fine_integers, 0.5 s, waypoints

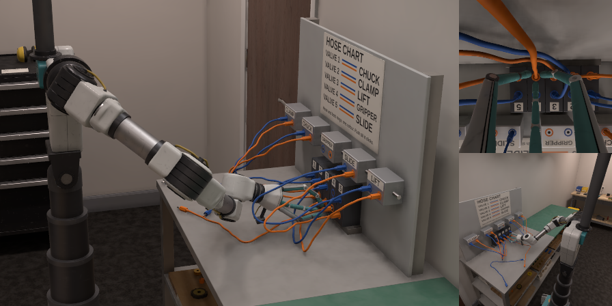R 748 -185 52, 93 -1 -37, 20 85 48, 21, tips 0 -17 199, 14 10 200, -15 9 200. Base. Camera -143 -2156 1025, 28 90 -34, 96 -29 1
74810,-18538,5196,5381,18867,3491,2132,0,-1709,19915,1352,1023,19977,-1477,867,19960,0,0,0

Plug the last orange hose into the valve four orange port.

74727,-18537,5058,5164,18711,3494,997,0,-1009,20015,588,302,19957,-678,367,19960,-53,48,-1
